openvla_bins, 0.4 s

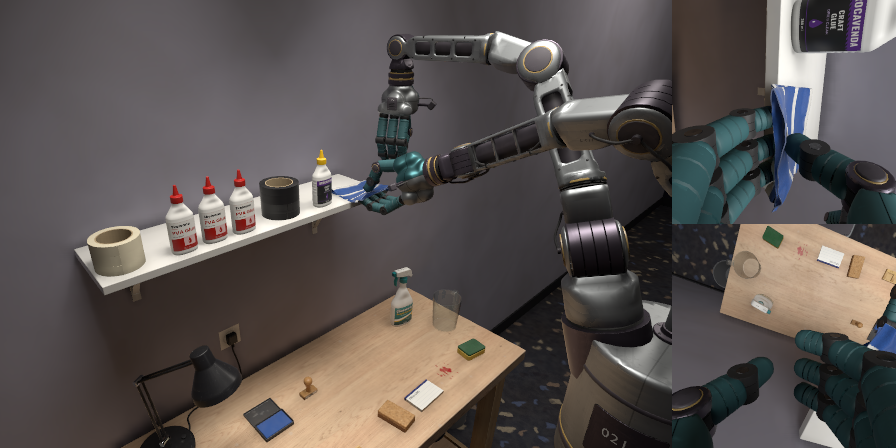R 217 -245 1567, 2 91 41, -48 37 -80, 24, tips 0 -28 232, 37 26 235, 0 25 234, -37 25 234. L 116 -104 1431, -65 18 74, -34 -94 -8, 1, tips 0 15 231, 37 -15 235, 0 -14 235, -37 -13 235. Camera 2103, -1 -91 -42

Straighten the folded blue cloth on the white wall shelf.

79 142 108 129 180 151 31 128 128 128 128 128 128 128 128 128 128 128 128 128 128 128 128 128 128 0 128 128 128 128 128 128 128 128 128 128 128 128
